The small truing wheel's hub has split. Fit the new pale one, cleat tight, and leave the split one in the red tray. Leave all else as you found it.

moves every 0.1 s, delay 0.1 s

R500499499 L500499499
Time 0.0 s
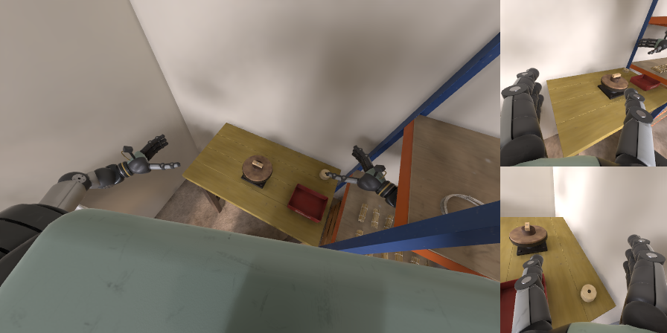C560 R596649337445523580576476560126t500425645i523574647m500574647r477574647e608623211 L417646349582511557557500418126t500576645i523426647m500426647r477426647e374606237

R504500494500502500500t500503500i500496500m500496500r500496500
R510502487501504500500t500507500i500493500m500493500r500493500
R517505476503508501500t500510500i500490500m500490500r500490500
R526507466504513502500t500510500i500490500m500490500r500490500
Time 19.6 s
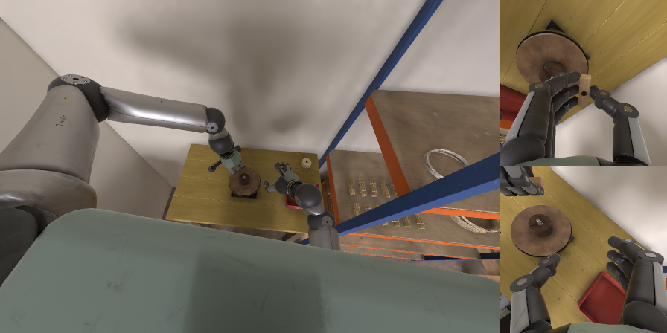C560 R523663330471571564576476560074t500453645i523545647m500545647r477545647e552637205 L480668348512596524443486581011t500516645i523487646m500487647r477487647e406564324

R451498507500495501500e501505524 L467501528525508498500
R454503506500495501500e498504524 L467500527524507499500
R460509505501495500500e496502520 L471500523521506499500
R473513503 L477500518517504499500
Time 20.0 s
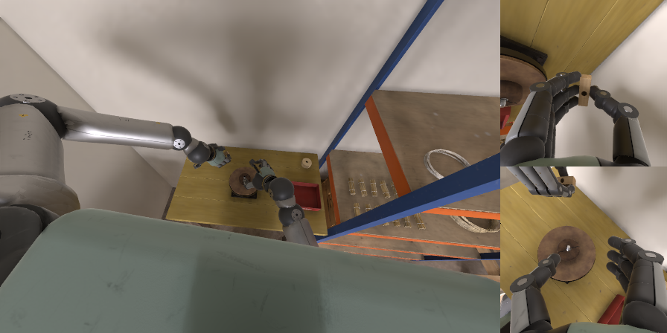C560 R502664333466571562572477566074t500453645i523545647m500545647r477545647e554639214 L466668362520582554452460578011t500516645i523488647m500488647r477487647e387567311

R488514500 L485499512512503499500
R497509498500499501500 L495499505506502500500
L499499501
R502500499500500500500
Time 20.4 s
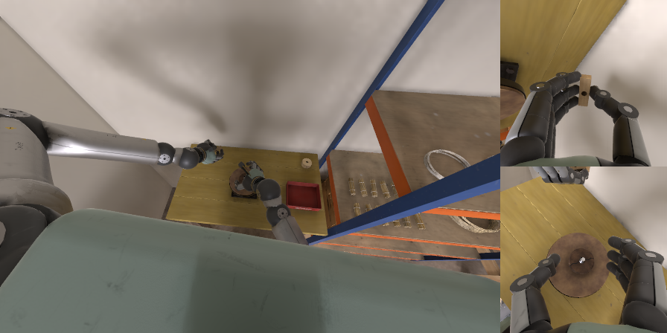C560 R494669334464571561569476568074t500453645i523545647m500545647r477545647e553639217 L459668368523571566456447572011t500516645i523488647m500488647r477487647e381569305

hold
hold
hold
hold
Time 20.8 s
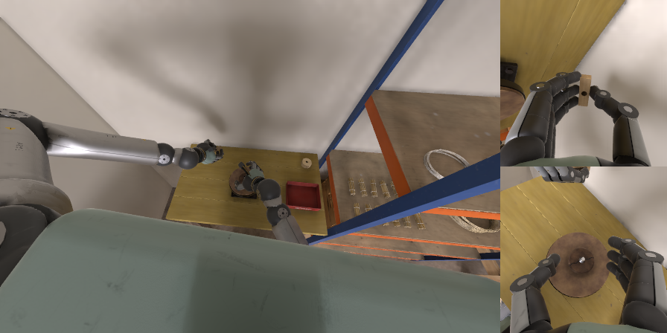C560 R494670334464571561569476568074t500453645i523545647m500545647r477545647e552639217 L459668368523571567456447572011t500516645i523488647m500488647r477487647e381569305

R501498498 L502498498
hold
R501499498
hold
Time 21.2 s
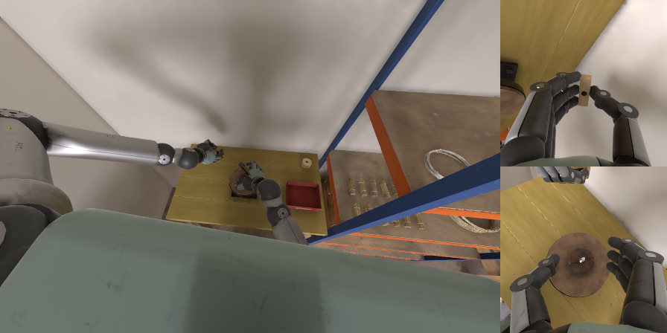C560 R494669334464571561569476568074t500453645i523545647m500545647r477545647e552639217 L459668368523571567456447572011t500516645i523488647m500488647r477487647e381569305

L501499499
R501499499
R500504502t500504500i500496500m500496500r500496500
R497514507t500507500i500493500m500493500r500493500
R497521508t500510500i500490500m500490500r500490500
R499522504t500512500i500489500m500489500r500489500 Li500507497m500507498r500507497
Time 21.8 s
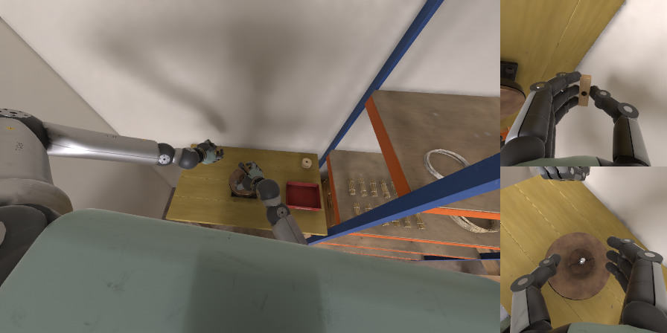C560 R493672336464571561569476568069t500456645i523542647m500542647r477542647e552639219 L459668368523571567456447572011t500516645i523488647m500488647r477487647e381569305

R501516500t500512500i500489500m500489500r500489500
Rt500507499i500496500m500496500r500496500
Rt500517495i500492498m500492498r500492498
Rt500524492i500489497m500489497r500489497
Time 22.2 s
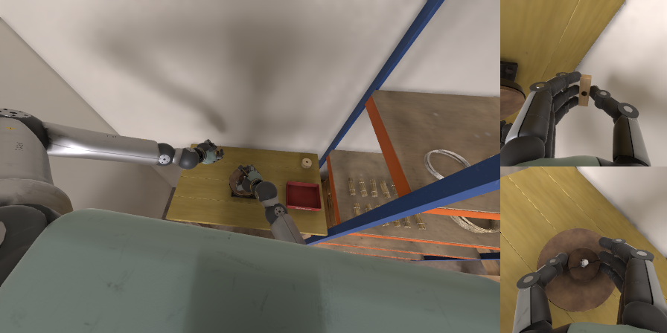C560 R493679337464571561569477568047t500466645i523531647m500531647r477531647e551639219 L459668368523571567456447572011t500516645i523488646m500488647r477488646e381569305

Rt500522493
R503499500t500522494i500491499m500491499r500484497
Rt500519495i500496500m500493499
Rt500516496i500500501m500494499r500485497
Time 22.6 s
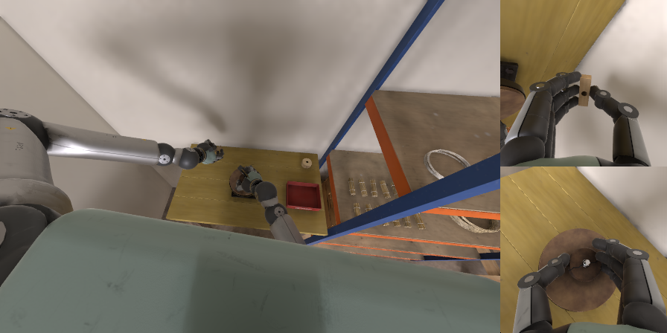C560 R493679337464571561569476568038t500470644i523520644m500526645r477532646e551639219 L459668368523571567456447572011t500516645i523488646m500488647r477488646e381569305

Rt500513497i500503501m500496500r500489498
Rt500511498i500504501m500498500r500491499
R503494500t500509498i500504501m500499500r500492499
R503484500t500508499i500504501m500500501r500493499
R504474500m500501500r500492498
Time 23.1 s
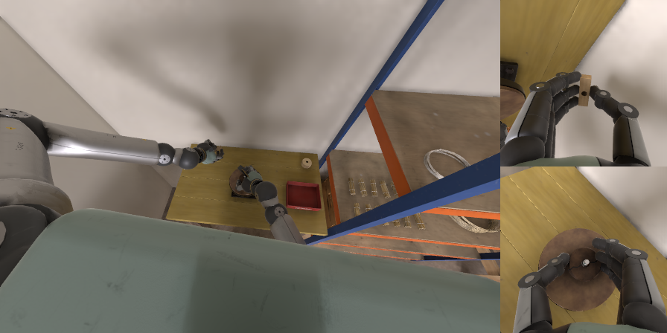C560 R493679337464571561569476568039t500469645i523522645m500526646r477531647e551639219 L459668368523571567456447572011t500516645i523488646m500488647r477488646e381569305

R506467499t500508498
R517472497500503500500t500507499m500499500r500493499
R536487494499507500500t500506499i500501500m500499500r500494499
R550499491499509499500t500505499r500492499e515499481
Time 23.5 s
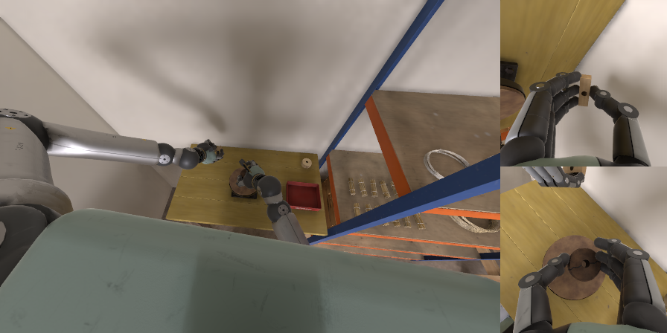C560 R496667337465571562571477567039t500469645i523524646m500526646r477532647e552639218 L459668368523571567456447572011t500516645i523488646m500488647r477488646e381569305

R555504489499510499500i500501500r500493499e516498478
R556506489500510500500t500504499i500501500r500492499e512496477
R556507490500510500500
R556508490500511500500
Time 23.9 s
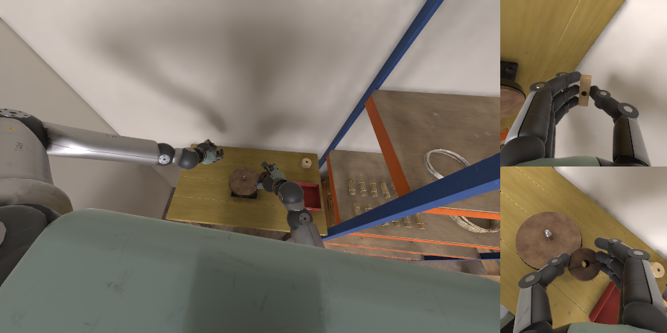C560 R519668333475572565579477556039t500469645i523525646m500526646r477532647e557638208 L459668368523571567456447572011t500516645i523488646m500488647r477488646e381569305

R556508490500511500500t500506499i500499500r500491498
R555508490500510500500t500507499m500499500
R556508490501510500500e512495485
R551513491501510500500e513495487
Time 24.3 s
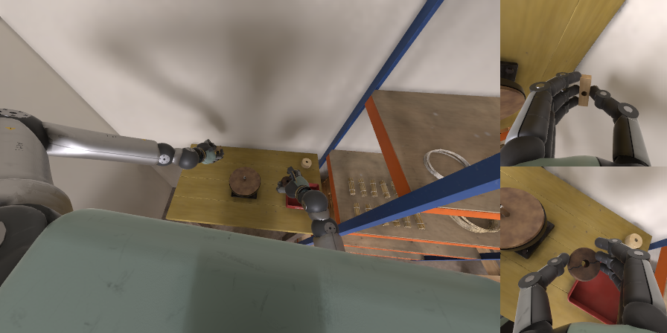C560 R544672329485572568587477543039t500469645i523525646m500526646r477532647e560636200 L459668368523571567456447572011t500516645i523488646m500488647r477488646e381569305

R545522491501509500500r500493499
R532526494501506499500t500506499
R516525496501503499500t500505499i500501500
R505516498t500504499r500493499
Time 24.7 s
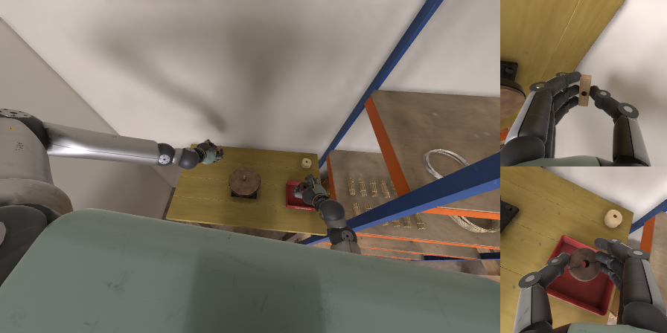C560 R563681326494571570592477532039t500469645i523525646m500526646r477532647e564634195 L459668368523571567456447572011t500516645i523488646m500488647r477488646e380569305

R501507499
Rr500494499
Rr500492499
Rt500505499
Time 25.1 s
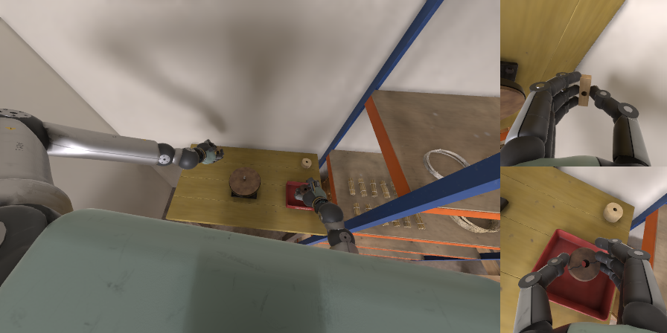C560 R564686326495571571592476531039t500469645i523526646m500526646r477532647e564634195 L459668368523571567456447572011t500516645i523488646m500488647r477488646e381569305

R502503499
R505510499
R507518500
R507524500500500501500
R506523499
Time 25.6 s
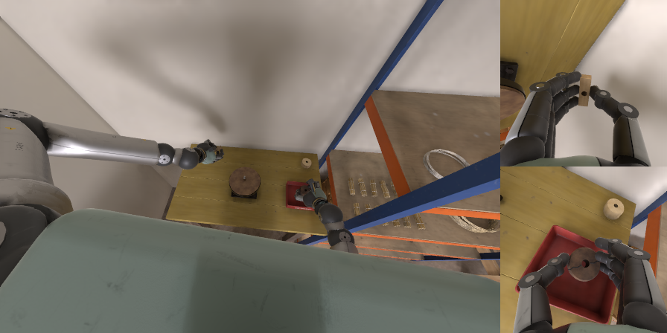C560 R566690326495571571592476531039t500469645i523526646m500526646r477532647e565634196 L459668368523571567456447572011t500516645i523488646m500488647r477488646e381569305

R503517499
R501509499
R500503499
hold
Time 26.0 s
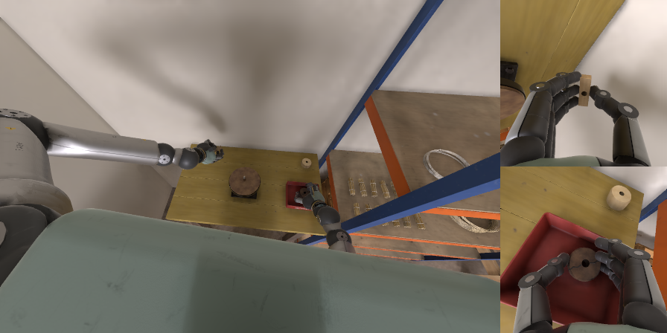C560 R567698326494570571592477531039t500469645i523526646m500526646r477532647e565635198 L459668368523571567456447572011t500516645i523488646m500488647r477488646e381569305

hold
hold
Rt500503500r500496499
Rt500501500m500500501r500500501
R501500499t500499500i500501500m500501500r500501500
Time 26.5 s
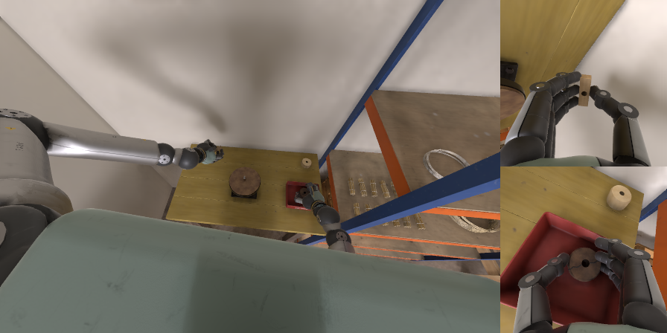C560 R567698326495570571592476531039t500468645i523526646m500526646r477532647e565635198 L459668368523571567456447572011t500516645i523488646m500488647r477488646e381569305

R501498499r500501500
R501490499t500499500i500502500m500502500
R501481500t500498500i500502500m500502500r500501500
R503473509500502500500t500495500i500506500m500506500r500505500
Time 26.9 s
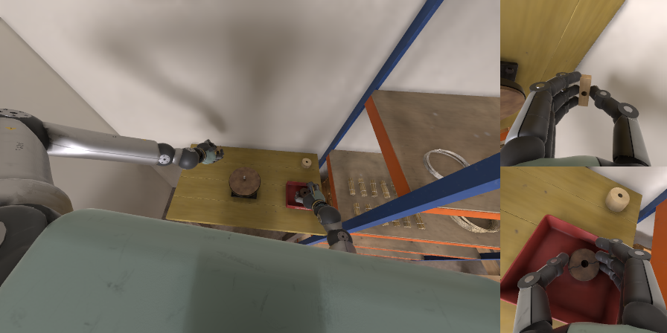C560 R567695326494571570592477531042t500467645i523527646m500527646r477533647e565635197 L459668368523571567456447572011t500516645i523488646m500488647r477488646e381569305

R507470520499505500500t500492499i500510500m500511500r500508499
R510481536499509500500t500489499i500513500m500514500r500510499
R512495549499512500500t500489500i500513501m500513501r500510500e495512548
R512502554500512500500m500509500r500506500e497510555
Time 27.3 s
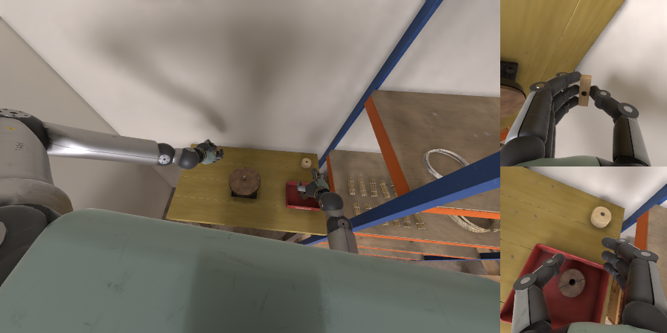C560 R570686338501571570595477521061t500459645i523538646m500538646r477542647e564637205 L459668368523571567456447572011t500516645i523488646m500488647r477488646e381569305

R512502553500512500500i500505500r500502500e497506555
R512502550500512499500t500498500
R512503545501511499500
R509505533501509499500i500501500
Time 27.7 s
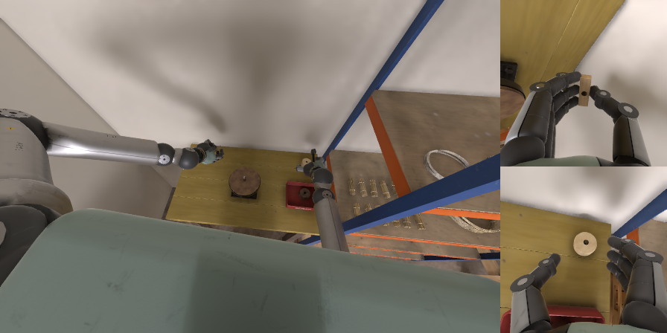C560 R576687361514572569597477504073t500454645i523544647m500545646r477545647e562640228 L459668368523571567456447572011t500516645i523488646m500488647r477488646e380569304

R505505520501506500500
R503503508
hold
R501500498
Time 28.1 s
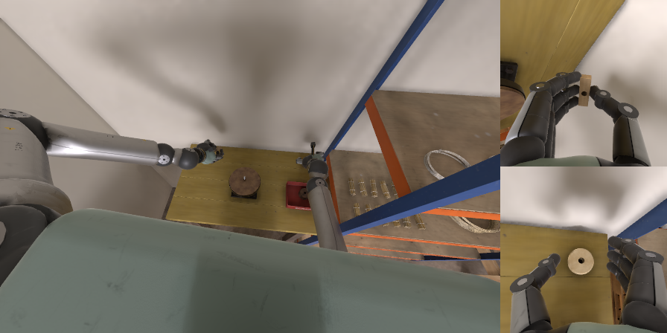C560 R578689369519571568597477497074t500453645i523545647m500545646r477545647e561639240 L459668367523571567456447572011t500516645i523488646m500488647r477488646e381569304

hold
hold
hold
R501509504
R502519508
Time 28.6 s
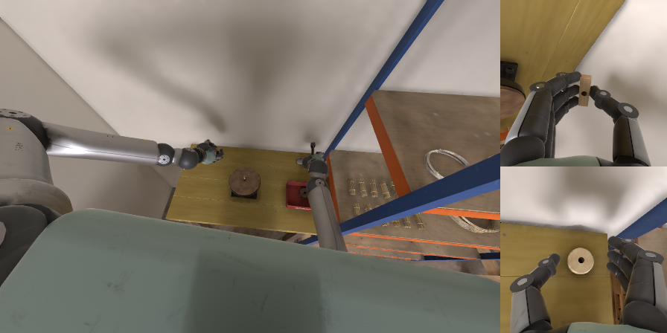C560 R578689369519571568597477497074t500453645i523545647m500545646r477545647e561639240 L459668368523571567456447572011t500516645i523488646m500488647r477488646e380569304

R501521506
R500519501
R500511499
R500503498
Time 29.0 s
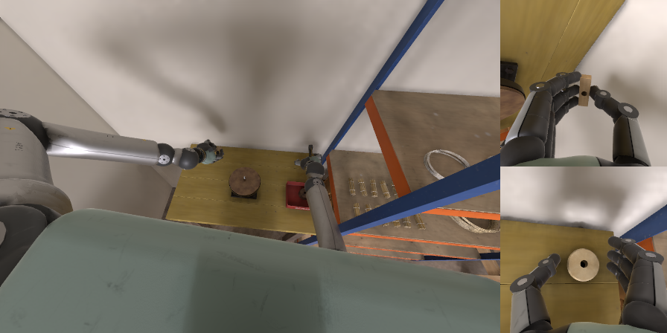C560 R578698372519571568597477497074t500453645i523545647m500545646r477545647e561638244 L459668367523571567456447572011t500516645i523488646m500488647r477488646e380569304

hold
hold
Rt500510500r500491500
Rt500514500r500485500
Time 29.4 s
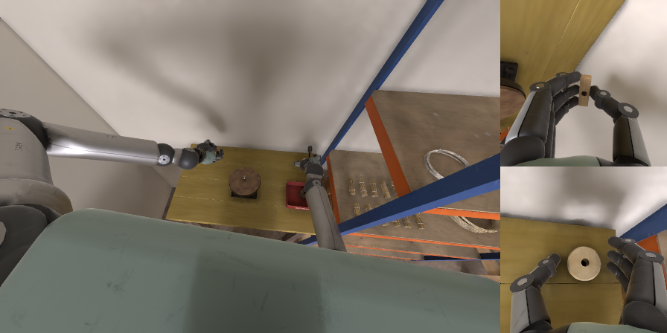C560 R578699372519571568597477497074t500453645i523545647m500545646r477545647e561638244 L459668368523571567456447572011t500516645i523488646m500488647r477488646e380569304

Rr500486500
R501499499r500488500
hold
Rr500494500
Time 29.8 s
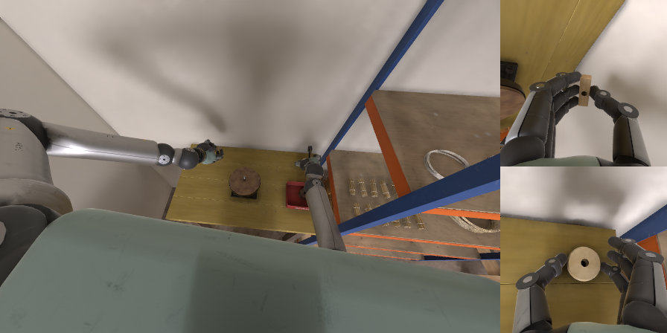C560 R578699372519571568597477497062t500466645i523545647m500545646r477531647e561638244 L459668368523571567456447572011t500516645i523488646m500488647r477488646e380569304

Rt500503500r500491499
Rt500505499r500488498
Rt500507499r500486497
Rt500509499r500485496
Rt500510498
Rt500512498
R501498499
R501489499
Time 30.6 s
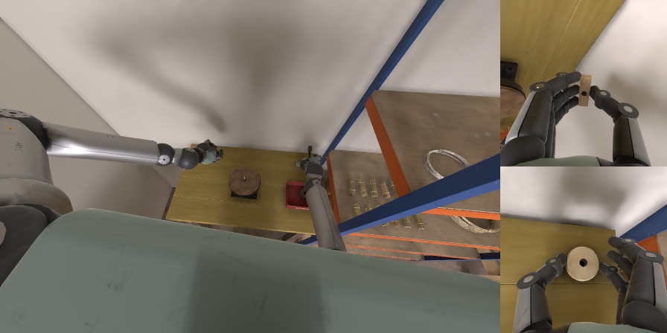C560 R578699372519571568597477497061t500466645i523545647m500545646r477527647e561638244 L459668368523571567456447572011t500516645i523488646m500488647r477488646e380569304

R501478499e504501498
R499469498e504501496
R497465497500499500500e502500496
R493462495499498500500e501500496
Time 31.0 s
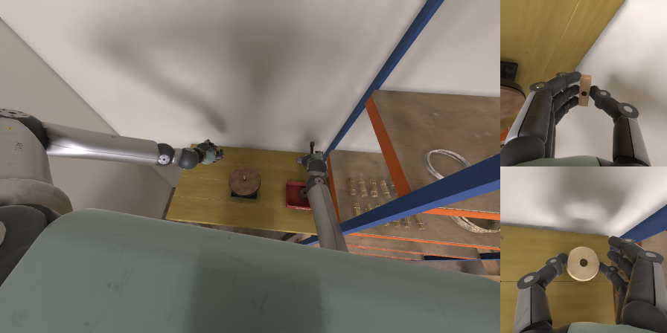C560 R578689371519571568597477497061t500466645i523545647m500545646r477528647e562638242 L459668367523571567456447572011t500516645i523488646m500488647r477488646e380569304

R488462493499497500500e501501496
R479464491499495500500
R471468487498493500500
R461476483498490500500
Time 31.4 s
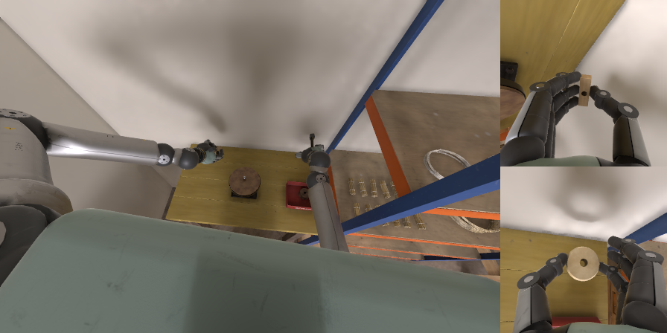C560 R570673368514572568597477504061t500466645i523545647m500545646r477528647e562639239 L459668367523571567456447572011t500516645i523488646m500488647r477488646e380569304

R455485480498489500500
R450493478498488501500
R447497477499486501500e495501485
R447499478499486500500e496501487
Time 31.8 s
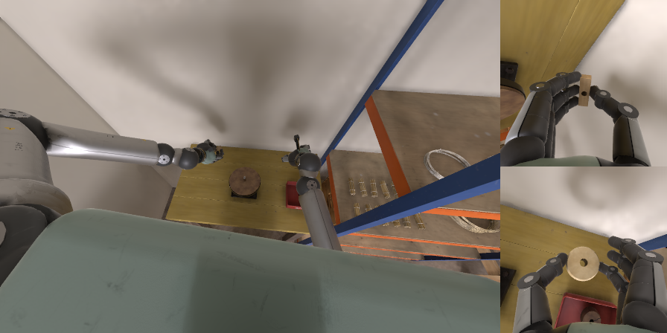C560 R549668360502574567595477521061t500466645i523545647m500545646r477528647e560640233 L459668368523571567456447572011t500516645i523488646m500488647r477488646e381569304

R447500479500486500500e493500489
R447500479500487501500e491500489
R447499478501487501500e491500490
R446500477501486501500e492500490
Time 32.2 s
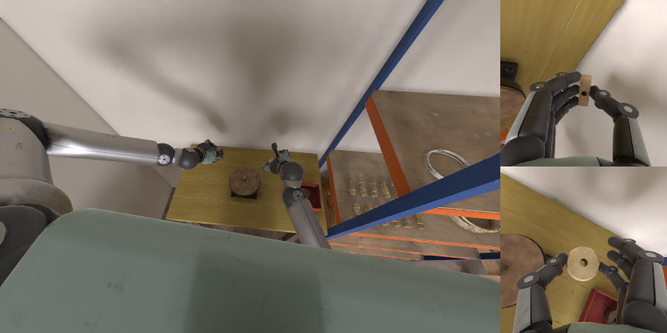C560 R525668351489574566589477540061t500466645i523545647m500545646r477528647e558640228 L459668368523571567456447572011t500516645i523488646m500488647r477488646e381569305

R447499477502486501500
R449498477502487501500
R453499478502488501500
R464499484502491501500
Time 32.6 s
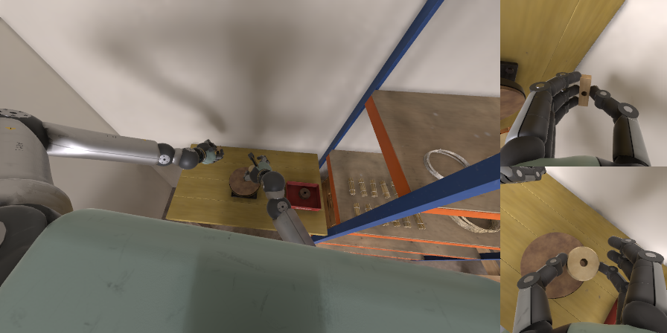C560 R502668341475572564579477557061t500466645i523545647m500545646r477528647e556640224 L459668368523571567456447572011t500516645i523488646m500488647r477488646e381569305

R477499489502494501500
R489499494501497501500
hold
hold
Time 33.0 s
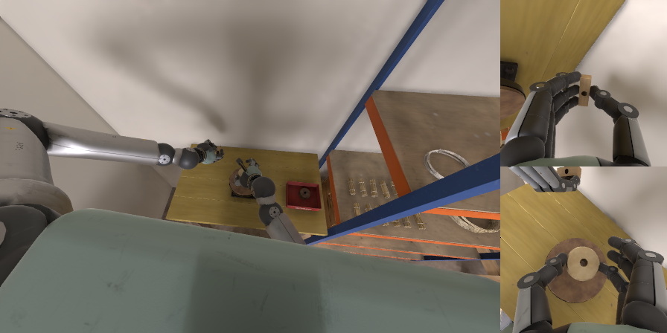C560 R493668337469571564575476562061t500466645i523545647m500545646r477528647e554640222 L459668368523571567456447572011t500516645i523488646m500488647r477488646e381569305

hold
R502503498
R503508498
R503512498
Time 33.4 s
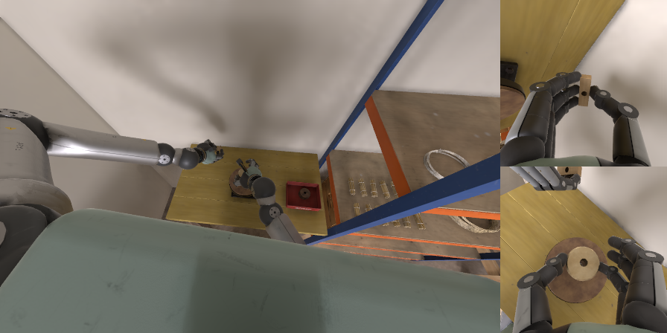C560 R493669337469571564575476562061t500466645i523545647m500545646r477528647e554640222 L459668368523571567456447572011t500516645i523488646m500488647r477488646e381569305

R501514499
R501515499
R501515499
R501514499
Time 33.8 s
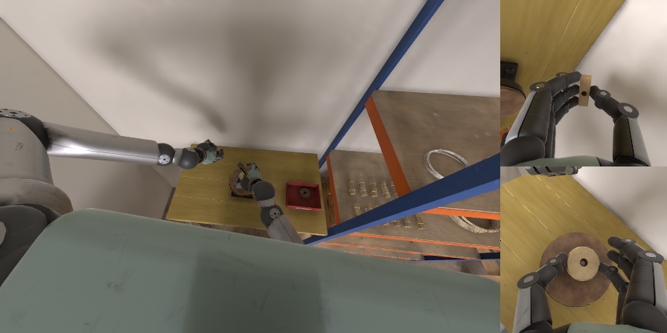C560 R493676337469571564575476562061t500466645i523545647m500545646r477528647e553640220 L459668368523571567456447572011t500516645i523488646m500488647r477488646e381569305

R501512499
R501507498
hold
hold
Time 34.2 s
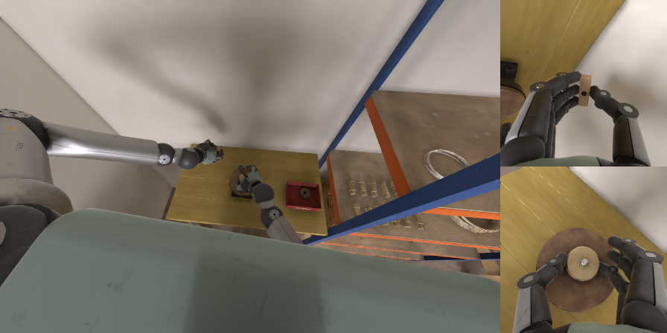C560 R493680337469570564575476562061t500466645i523545647m500545646r477528647e553639220 L459668368523571567456447572011t500516645i523488646m500488647r477488646e381569305

R501500499
Rt500501500r500499500
Rt500501500
R501499499t500499500r500499500
Ri500501500m500501500r500499500
Rt500499500i500502500m500502500r500500499
Rt500499500r500501500
Rt500497500i500504500m500504500r500503500
Rt500491500i500507500m500507500r500508500
Rt500488499i500508500m500508500r500512499 L502499498
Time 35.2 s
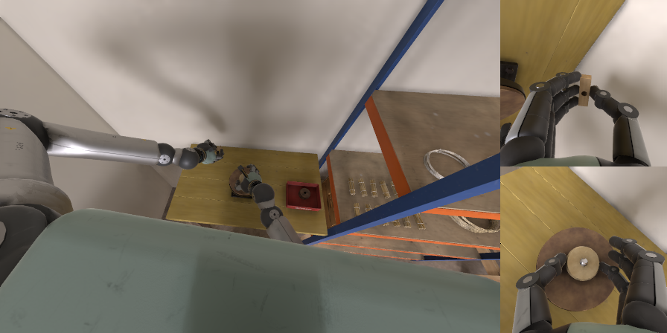C560 R493680337469571564575476562066t500464645i523547647m500547646r477530647e553639220 L459668368523571567456447572011t500516645i523488646m500488647r477488646e381569305

Rt500491499i500505500m500505500r500513499 L507498494496499500500
R501497499i500501500m500501500 L515497488491498500500
R502488497i500498500m500498500e504501502 L524496481485496500500e518492519
R504479495m500497500 L531496474480494501500e530491529
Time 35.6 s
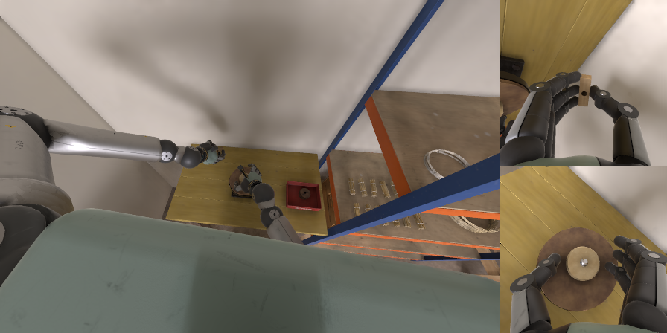C560 R493679337469571564575476562082t500454645i523554647m500553647r477543647e553639220 L462668365522575562454451575011t500516645i523488646m500488647r477488646e383568306

R512471492i500497500m500497500 L535495471476493502500e542492534
R522467490500501500500i500497500m500497500 L537495469474491503500
R538477490500502500500i500497500m500497500 L537495468474490505500
R552490490500503500500i500497500m500497500 L537495467474490505500
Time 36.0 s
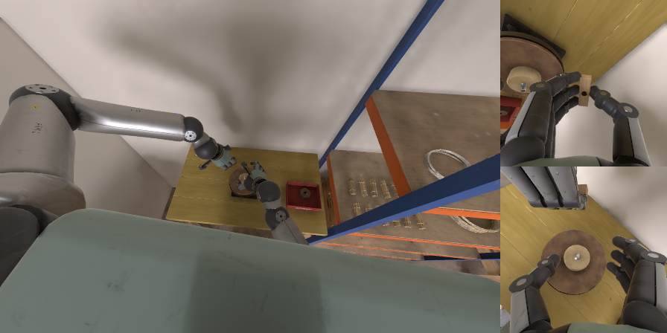C560 R498667334470571564575476562080t500453644i523551647m500550647r477545646e557639217 L476667353516592536447477582011t500516645i523488646m500488647r477488646e398565319

R559497489500504500500i500497500m500497500 L536501468475491505500e557496523
R560498490500504500500i500497500m500497500 L533507472478492506500
R559499491500504500500i500497500m500497500e502495483 L523513481485494504500
R555500491500504500500e506496491 L511516490492497502500
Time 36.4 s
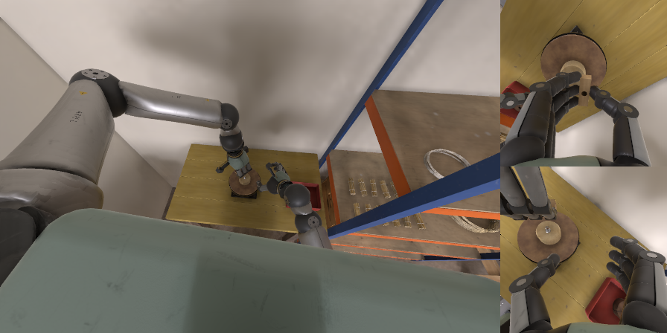C560 R522665330473571566578476558077t500453645i523548647m500547647r477545646e559637206 L491667339506600503437501577011t500516645i523488646m500488647r477488646e421564330

R543500492 L503511496
R527499495500501500500i500499500 L501503498
R514499497
hold
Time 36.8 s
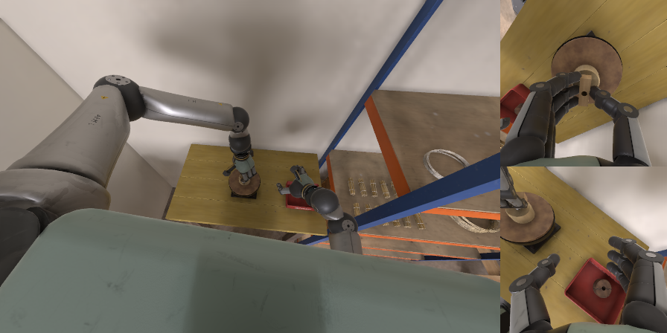C560 R542665327476570567581476554075t500453645i523546647m500545647r477545646e562636202 L494672336504600496434506575011t500516645i523488646m500488647r477488646e426567330

hold
hold
R499499500500501500500
hold
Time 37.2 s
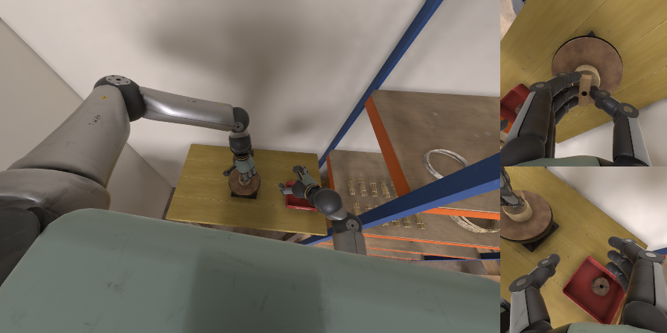C560 R543665327476571567581476554075t500453645i523545647m500545647r477545646e563636202 L494672336504600496435506575011t500516645i523488646m500488647r477488646e426568330

L499500499
L498500500
hold
L500499499
